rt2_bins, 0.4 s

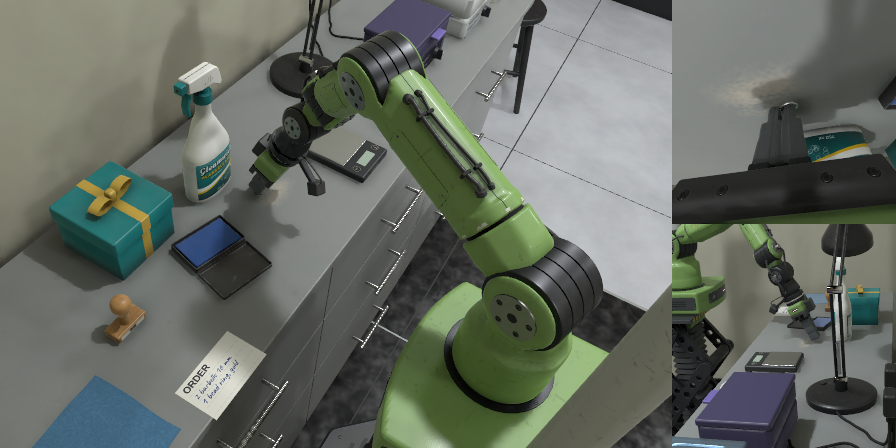R 542 -187 22, 42 -1 -91, 1 100 0, 3. Camera 78 499 855, 26 -61 -75, -86 -50 11

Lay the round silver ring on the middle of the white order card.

0 117 135 137 128 127 128 254
